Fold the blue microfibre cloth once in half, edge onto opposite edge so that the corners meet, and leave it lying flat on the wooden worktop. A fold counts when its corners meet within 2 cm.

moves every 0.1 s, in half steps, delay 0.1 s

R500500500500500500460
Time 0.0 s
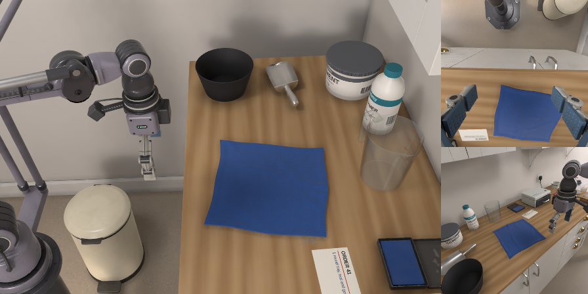C547 R460671404500600500499500600106

R510504513500502500460
R526512531500504500460
R543518553500504500460
R555524569500506500460
R562528576500506500475
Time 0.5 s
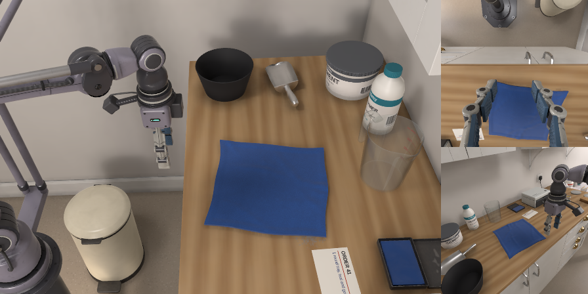C547 R466674413500600500501500600052

R565530579500506500500
R565532579500506500500
R565536579502506499500
R561542577502506499500
R558552574
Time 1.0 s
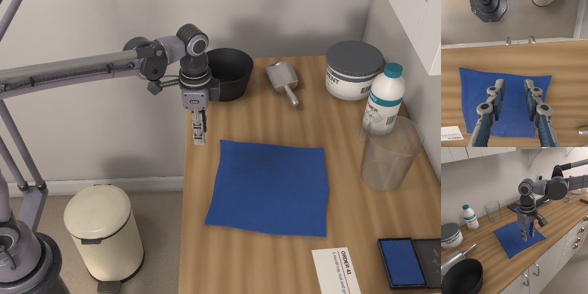C547 R483683435500600500507500600030

R552560566502504499500
R547568555502506499500
R537562545500506500500
R527548532500506500500
R515528516
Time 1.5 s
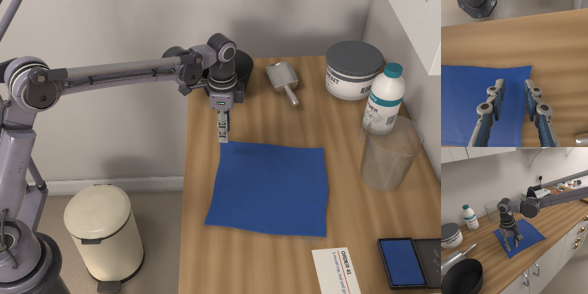C547 R496700451499600500513501599030

R505512506502502499500
hold
hold
hold
R500514503
R499536506
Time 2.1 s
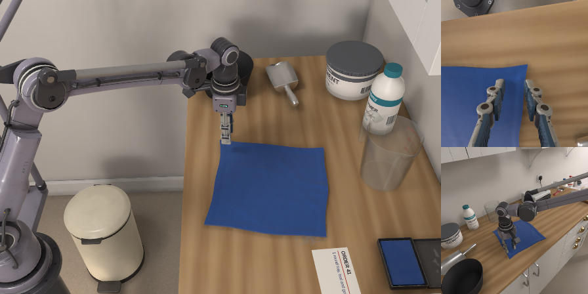C547 R496702452500600500514500599030

R499546506
R498542501499498498500
R500530500
R500516500
hold
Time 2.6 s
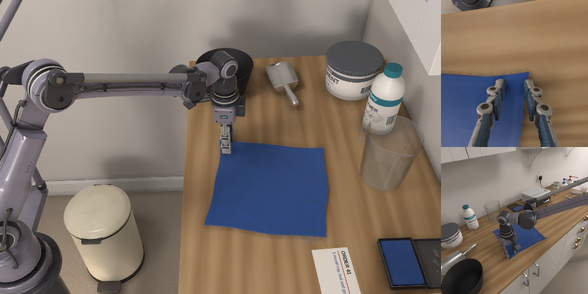C547 R496711453501600500513500599030

R500506500500500500492
R499506498
R499504496501500502490
R498504491501500502491
R500504490500500500490
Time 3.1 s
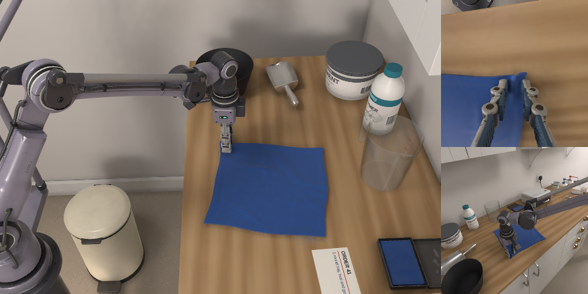C547 R496711452500600500513500599020

R498504491500500500493
R500504490500500500495
R498502491
R501504494
R500504497
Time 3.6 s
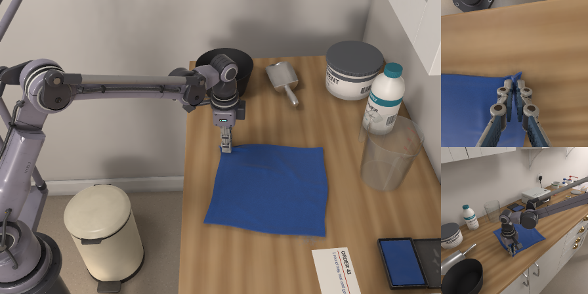C547 R496712450500600500513500599004

R500504497500500500490
hold
hold
R498484491
R498468477
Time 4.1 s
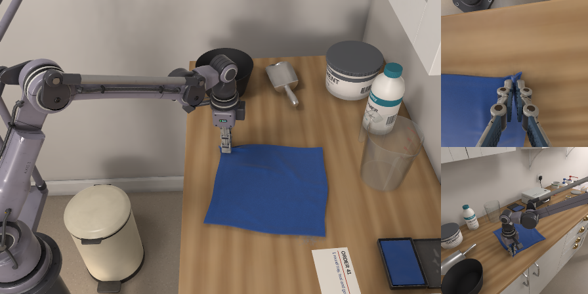C547 R496712450500600500513500599004

R493456458
R488452441
R486456425
R485466416
R482480410
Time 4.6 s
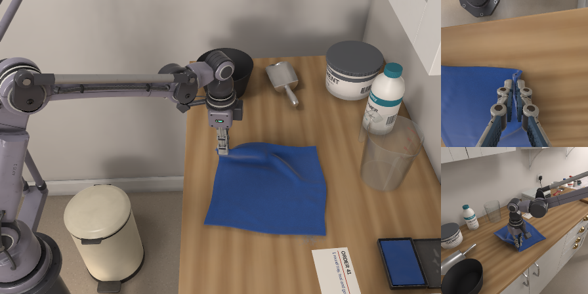C547 R494701437500600500513499599004

R483492408
R484506409498502501500
R484518412
R487532422
R489540438
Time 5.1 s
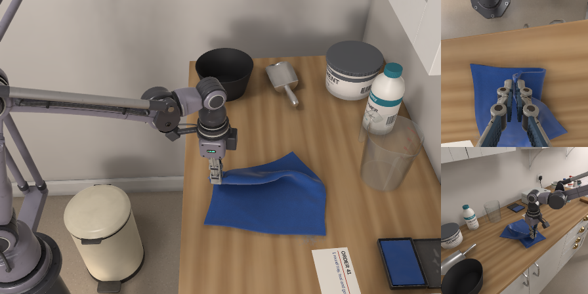C547 R490700412500600500513500599004

R493540458
R496532475
R499518488
hold
hold
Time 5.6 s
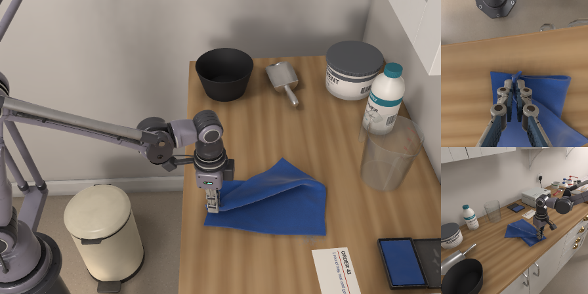C547 R488709402500600500513500599004

hold
R500498500500500500526
R500494497
R500490493
R497486490500498500500
R494470479500492500500
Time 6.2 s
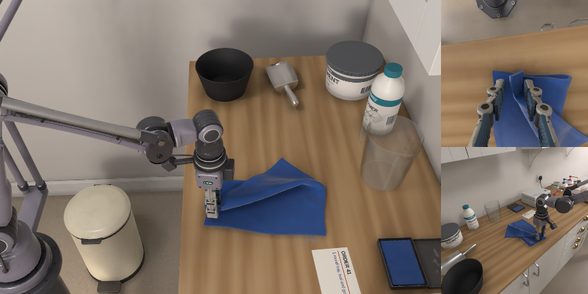C547 R488708401500600500513500599030

R499452476500488500500
R521446502500486500500
R547448535500486500500
R568466554498486501500
R582486556500486500500
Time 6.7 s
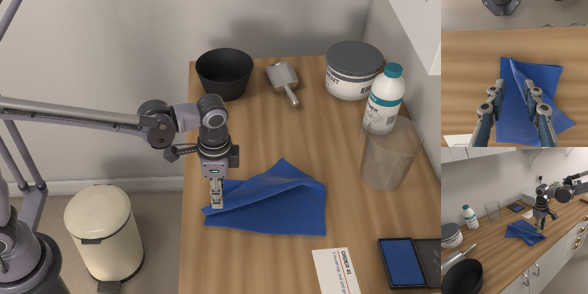C547 R493696401500600500503500600030

R589498555500486500500
R591504554499486498500
R590510552500486497500
R590518552502486499500
R586526548500486500500
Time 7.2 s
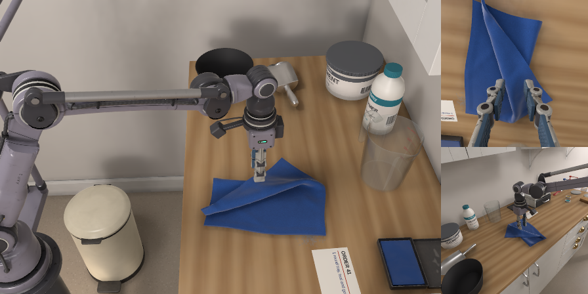C547 R516695417500600499490501599030

R580530543502484499500
R561526531502486499500
R542522523500488497500
R522512513500492497500
hold
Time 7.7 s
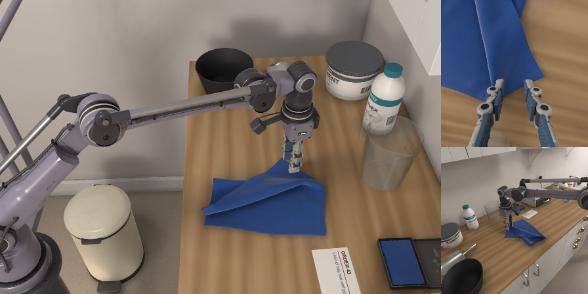C547 R534701427500600499477501597030

R500500500500500500500
hold
R498502501
R496512515500498500500
R493522528500494500500
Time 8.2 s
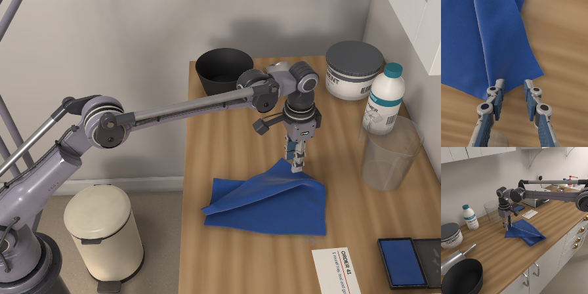C547 R535702428500600499475501597030

R493532530500494500500
R495540524500494500500
R498538514502494499500
R500532503503494500500
R500520500
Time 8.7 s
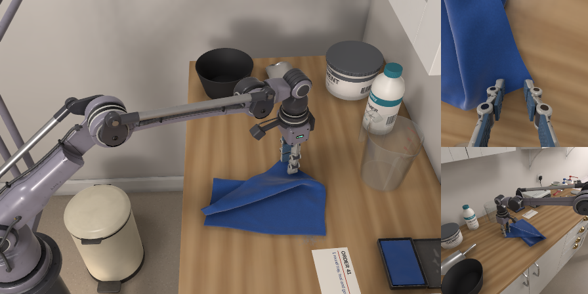C547 R534711434500600500469500595030

R500514500498500501492
R500510497500500500500
R502508493500500500490
R503506490500500500492
R504506489500500500490
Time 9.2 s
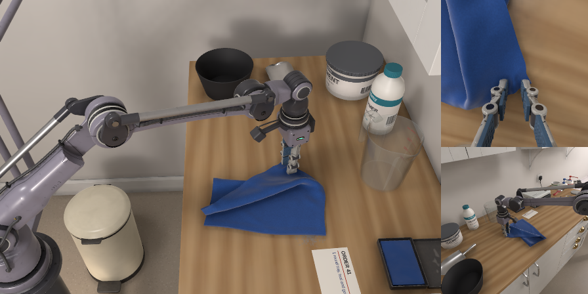C547 R534711433500600500469500595014

R503504490500500500493
R503504490500500500495
hold
R502504496
hold
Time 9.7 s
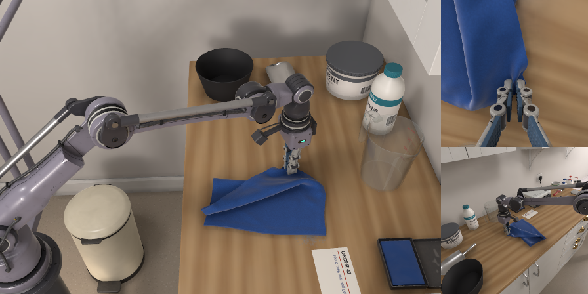C547 R534712432500600500469500595004

R502504499500500500490
hold
hold
R501484494
R503464488
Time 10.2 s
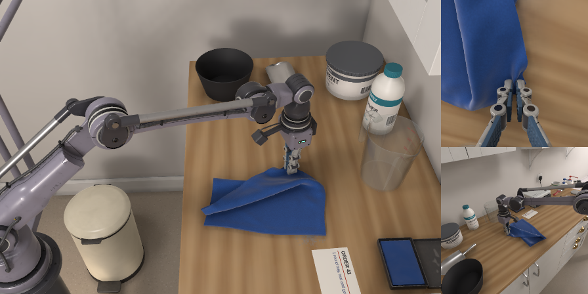C547 R534711432500600500469500595004

R508448474500498500500
R510438460
R514438442
R518450431
R523470420
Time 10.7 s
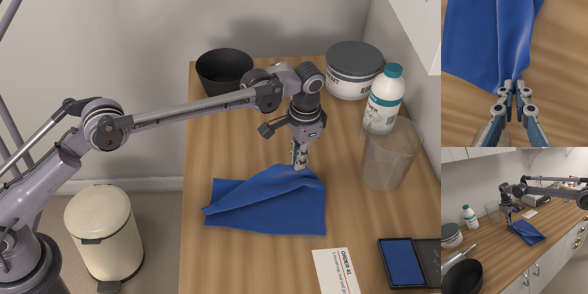C547 R538696419500600500468500595004

R522490416498498501500
R522514416
R521534424
R517550442
R513558458500498500500
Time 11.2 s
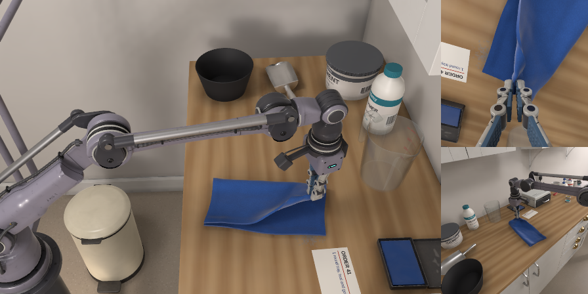C547 R544699400500600500467500594004

R508550474
R503538488
R501520494
R500506497
R500500500
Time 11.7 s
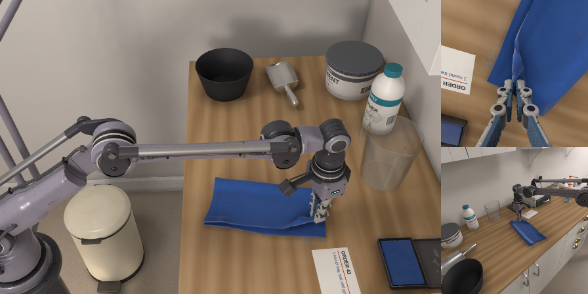C547 R545709395500600500466500594004

hold
R500500500500500500538
R500498503499498498500
R500496503499498498540
R500498503500500500535
R499500498500500500500
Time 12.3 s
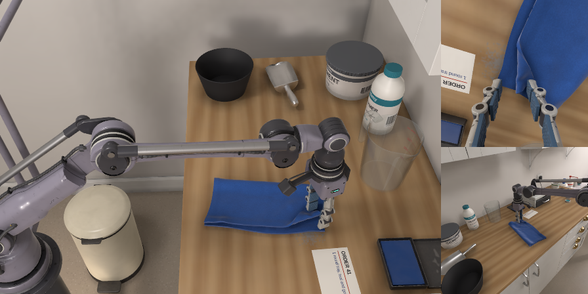C547 R545709395500600500465500594053

R503502488
R510500473500500500485
R513496460
R515492456500500500469
R515498456
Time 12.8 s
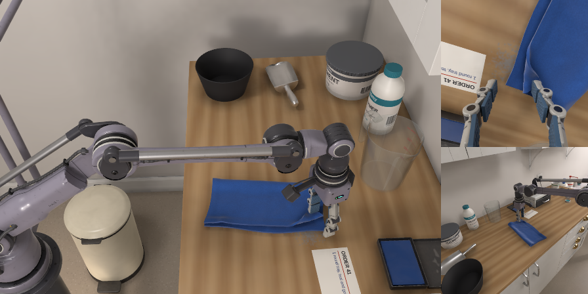C547 R547708390500600500465500594046

R512506463
R508512477
R504514492
hold
R500496500
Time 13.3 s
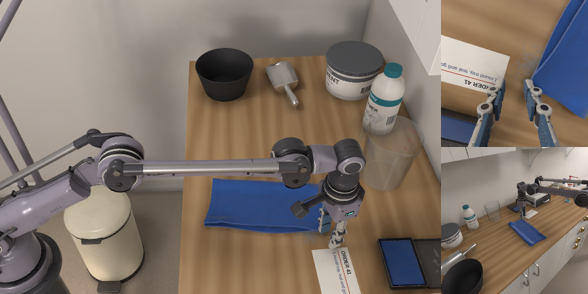C547 R550710382500600500465500594030

R500468500500508500500
R496440501500514500520
R480420507500518500500
R464414515500518500540
R439428526500518500531
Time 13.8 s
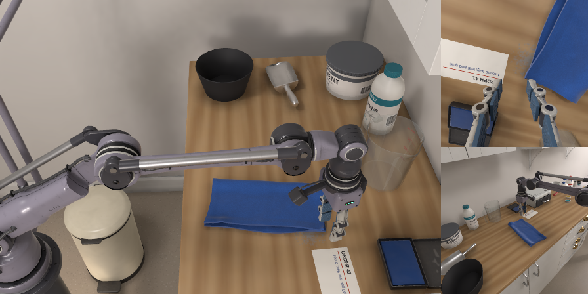C547 R548699383500600500474500597049

R419450531500518500538
R405468537500518500500
R402476536500518500500
R401478538500518500500
R402480539500518500500
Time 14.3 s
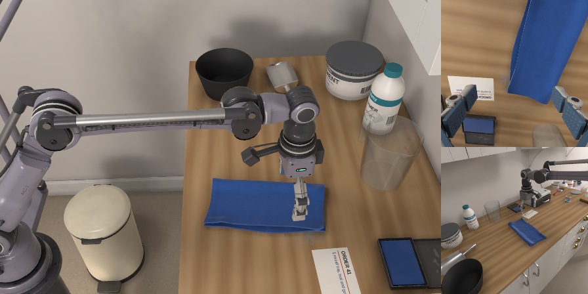C547 R526685391501600500491500600106

R403484538501518502500
R409486536501518502500
R428488527501518502500
R449492519501516502500
R473496510500510503500
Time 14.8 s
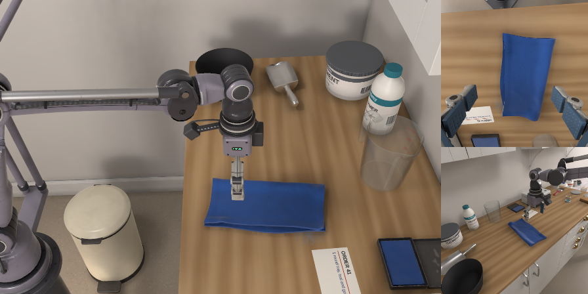C547 R501681400501600500508500600106

hold
R500498500500500500500
hold
hold
hold
